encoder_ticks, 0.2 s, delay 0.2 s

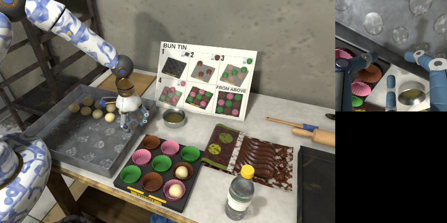R joints 5 39 -31 108 29 41 -57, 453 -219 89, 0 -1 -100, 100 8 0, 54, tips 0 -35 147, 30 18 146, -30 17 146. Torso joints 556. Base. Camera -77 -647 706, 68 35 -64, 44 -90 -3
2101,2487,1693,3273,2378,2519,1398,54,0,-35,147,30,18,146,-30,17,146,556,0,0,2048

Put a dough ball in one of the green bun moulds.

1947,2482,1679,3289,2392,2517,1526,54,0,-35,147,30,18,146,-30,17,146,557,0,0,2048
